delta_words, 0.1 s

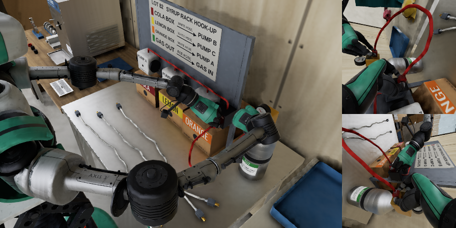R 256 630 615, 50 77 39, -62 0 79, 6, tips 14 32 123, 16 62 125, 6 45 62, -10 43 56, -22 42 51. L 161 709 733, 50 78 37, -60 1 80, 5, tips 17 -34 124, 15 -64 125, 7 -45 62, -10 -43 56, -22 -42 51. Base. Camera 944, -1 67 74, 100 1 0

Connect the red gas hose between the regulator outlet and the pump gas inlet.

R up 2 tipaway 0 close 6t507539480i508460477m500500500r500499500l501499500 L right 2 away 7 tipaway 0 close 5t504460478i509543476m500500500r500501500l501501500 B500500500
